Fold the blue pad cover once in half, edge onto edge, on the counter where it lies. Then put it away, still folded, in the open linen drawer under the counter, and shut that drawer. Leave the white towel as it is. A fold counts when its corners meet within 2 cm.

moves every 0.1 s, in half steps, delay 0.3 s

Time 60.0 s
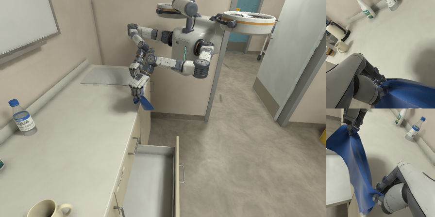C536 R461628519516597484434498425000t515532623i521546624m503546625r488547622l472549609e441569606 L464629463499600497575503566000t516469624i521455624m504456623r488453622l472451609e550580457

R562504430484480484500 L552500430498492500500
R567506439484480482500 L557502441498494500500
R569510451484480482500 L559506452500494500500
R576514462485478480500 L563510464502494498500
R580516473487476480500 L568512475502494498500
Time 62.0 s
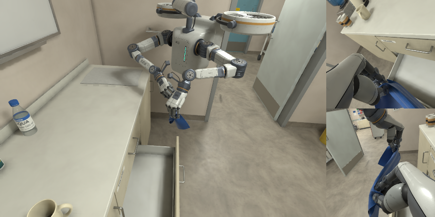C536 R523635483575563481486487402000t516533623i521548625m503546625r488547622l472549609e447596567 L515635428504600500563498577000t516469624i521455624m504456623r488453622l472451609e596579461

hold
hold
hold
hold
hold
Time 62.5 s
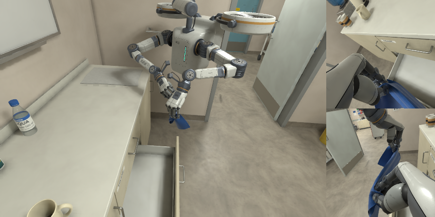C536 R523635483575563481486487402000t516533623i521548625m503546625r488547622l472549609e447596567 L515635428504600500563498577000t516469624i521455624m504456623r488453622l472451609e596579461

R495498503 L494496499500504502500
R491494505500502502500 L490492501500510502500
R485490504499506504500 L482486500498518502500
R481484504497508504500 L476482501498524502500
R479482505497508504500 L473478502498530502500
R477480505497510504500 L471476502497532504500
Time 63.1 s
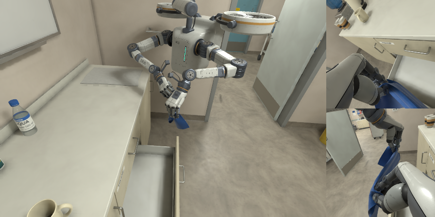C536 R522634483575564480485487402000t516533623i521548625m503546625r488547622l472549609e447596568 L513634429503600500567498574000t516469624i521455624m504456623r488453622l472451609e596579461

R477480505499510504500e490490517 L472478500497530504500
R479482505499508504500 L474480500498528502500e485490492
R485488504498506502500 L480484501500522502500
R490492503 L486488500500514502500
R494496501
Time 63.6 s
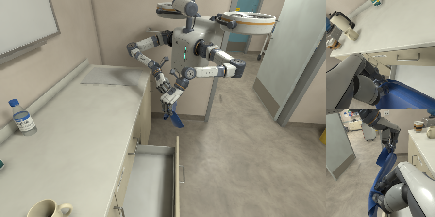C536 R517629484571565473477485404000t516533623i521548625m503546625r488547622l472549609e445595572 L507629429501600497583500556000t516469624i521455624m504456623r488453622l472451609e594579460

R498498500500500502500 L494498499
hold
hold
L498498500500502500500
hold
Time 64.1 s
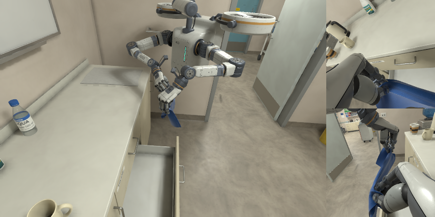C536 R514627484569566470474484405000t516533623i521548625m503546625r488547622l472549609e444594574 L504627429500600497589501546000t517469624i521455624m504457623r488453622l472451609e592577459

hold
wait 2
Re507526507
Re514550516
R502502502e520562519
Re524562517
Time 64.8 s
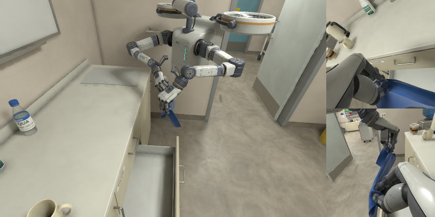C536 R514627484569566470475484405000t516533623i521548625m503546625r488547622l472549609e444594574 L504627429500600497589501545000t517468624i521455624m504457623r488453622l472451609e592577459

Re530564516
Re536566515
R500502502500498500500e543566512
R502502502e549566511
Re555564508
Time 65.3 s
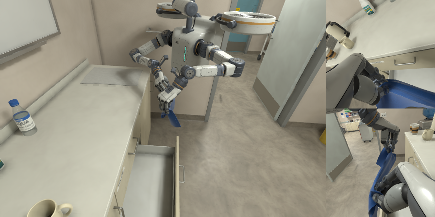C536 R515627484569566470474484405000t516533623i521548625m503546625r488547622l472549609e450609578 L504627429500600497589501545000t517468624i521455624m504457623r488453622l472451609e592577459

Re562562504
Re568558501
Re577554496
R502500500e582548493
Re586542490
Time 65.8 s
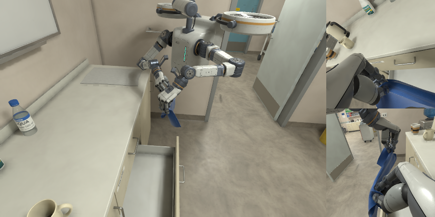C536 R514627484569566470475484405000t516534623i521548625m503546625r488547622l472549609e463626580 L504627429500600497589501545000t517468624i521455624m504457623r488453622l472451609e592578459

Re591536486
Re574524488
hold
hold
hold
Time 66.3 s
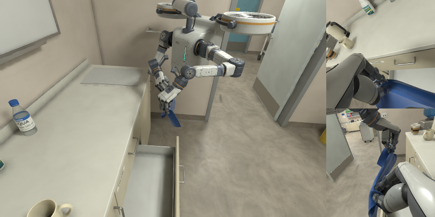C536 R515627484569566470474484405000t516534623i521548625m503545625r488547622l472549609e485638577 L504627429500600497589501545000t517468624i521455624m504457623r488453622l472451609e592578459

R500502502
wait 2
R500504502 L498504498
R500510502e504510501 L498508498e500508500
R502518502e504518501 L500516500e500516500
R502524502e502524500 L500522500e500524500
R500530502e500528500 L500528498e500530500
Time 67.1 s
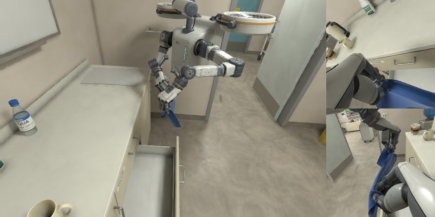C536 R514627484569566470474484405000t516534623i521548625m503545625r488547622l472549609e490639577 L504627429500600497589501545000t517468624i521455624m504457623r488453622l472451609e592578459

R500536502e500534500 L498534498e500534500
R502542500e500540502 L498540500e500538500
R502548502e499542504 L498546500e500544500
R500554502e501542508 L498550498e500544500
R500550502e501542506 L498548498e500542500
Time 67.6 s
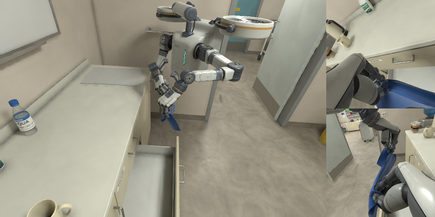C536 R514634484569566470474484405000t516534623i521548625m503545625r488547622l472549609e490646577 L504634429500600497589501545000t517468624i521455624m504457623r488453622l472451609e592584459

R502544502e500540502 L500540500e500540500
R502540502e498540500 L500538500e500540500
R500540502e498540500 L498538500e500540500
R500544502e500542500 L498540500e498542500
R500544502e500542500 L498540498e500542500
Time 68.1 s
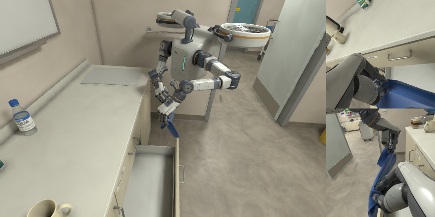C536 R514646484569566470474484405000t516534623i521548625m503545625r488547622l472549609e490658577 L504646429500600497589501545000t517468624i521454624m504457623r488453622l472451609e592596459

R500544502e500542502 L498542498e500542500
R500542500e498540500 L498540500e500540500
R500544502e500540502 L498540500e500540500
R500544502e500540502 L498540500e500540500
R500542502e500540500 L498538498e500540500
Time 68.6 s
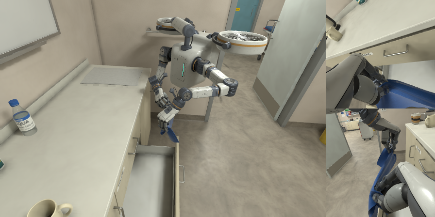C536 R514658484569566470474484405000t516534623i521548625m503545625r488547622l472549609e490669577 L504658429500600497589501545000t517468624i521454624m504457623r488453622l472451609e592607459

R500542502e498542500 L498538498e500540500
R502542502e500542500 L498540500e500542500
R502544502e500542500 L498542500e500542500
R502546502e500542502 L500544500e500544500
R500544502e500540502 L498540498e500542500
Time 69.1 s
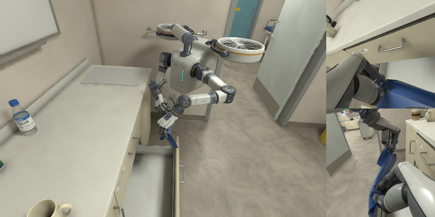C536 R514669484569566470474484405000t516534623i521548625m503545625r488547622l472549609e490680577 L504669429500600497589501545000t517468624i521454624m504457623r488453622l472451609e592618459

R500542502e500540500 L498538498e500540500
R500540500e498540500 L498538500e500540500
R500540500e498540500 L498538500e500540500
R500544502e500542502 L498542500e500540500
R500542502e500542502 L498540500e500540500
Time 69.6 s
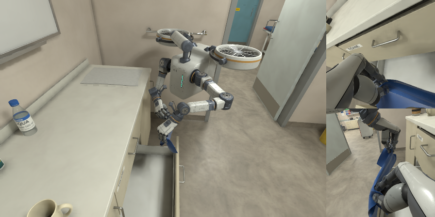C536 R514679484569566470474484405000t516534623i521548625m503545625r488547622l472549609e491692578 L504680429500600497589501545000t517468624i521454624m504457623r488453622l472451609e592630459

R502544502e500542502 L498542500e500542500
R502544502e500542502 L498542500e500542500
R500546502e500542502 L500542498e500542500
R500544502e500540502 L498540498e500540500
R500540502e500540500 L498538500e500540500
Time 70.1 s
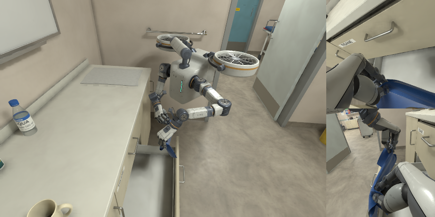C536 R514691484569566470474484405000t516534623i521548625m503545625r488547622l472549609e490703577 L504692429500600497589501545000t517468624i521454624m504457623r488453622l472451609e592641459

R500542502e500540500 L498538500e500540500
R500540502e498540500 L498538500e500540500
R500542502e498540500 L498538498e500540500
R500544502e500542502 L498540498e500542500
R500546502e500542500 L500542500e500542500
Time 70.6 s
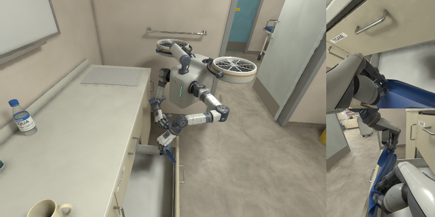C536 R514702484569566470474484405000t516534623i521548625m503545625r488547622l472549609e490714577 L504702429500600497589501545000t517468624i521454624m504457623r488453622l472451609e592652459

R502542502e500542500 L498540500e500542500
R502542502e500542500 L498538498e500542500
R500538500e498540498 L498536498e500540500
R500534500e497540495 L498532500e500538500
R500526502e499532496 L498524500e500532500
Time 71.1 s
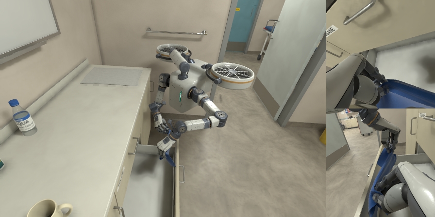C536 R514713484569566470474484405000t516534623i521548625m503545625r488547622l472549609e490725577 L504713429500600497589501545000t517468624i521454624m504457623r488453622l472451609e592663459

R500518502e500522498 L500516500e500522500
R500512502e500510502 L500510498
hold
R502504502 L498502500
hold
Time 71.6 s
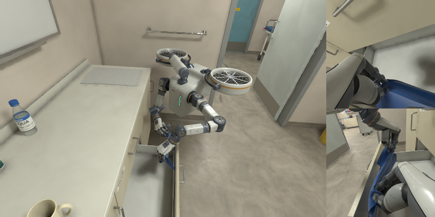C536 R514722484569566470474484405000t516534623i521548625m503545625r488547622l472549609e490735576 L504722429500600497589501545000t517468624i521454624m504457623r488453622l472451609e592673459

hold
hold
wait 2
R499504494500498502500 L495504491
R498508484501498504500e481492489 L488506482
R494510469503500508500e467486479 L480508469
